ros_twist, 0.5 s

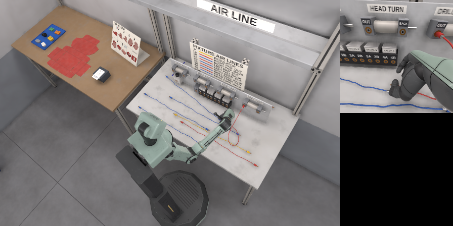R 679 55 70, 3 53 -84, 100 -6 0, 13, tips 23 34 129, 23 79 130, 8 53 90, -14 49 80. Base. Camera -129 -599 1925, 24 46 -86, 73 -67 -15

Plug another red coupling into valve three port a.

twist: {linear: {x: 0.001, y: -0.010, z: -0.013}, angular: {x: 0.00, y: 0.00, z: 0.02}}
gripper: {position: 0.009}
thumb: {thumb_x: 0.000, thumb_y: 0.001, thumb_z: -0.002}
index: {index_x: 0.000, index_y: -0.004, index_z: 0.000}
middle: {middle_x: 0.000, middle_y: -0.002, middle_z: 0.000}
ring: {ring_x: 0.000, ring_y: 0.000, ring_z: 0.002}
cmd_vel: {linear: {x: 0.000, y: 0.000}, angular: {z: 0.000}}
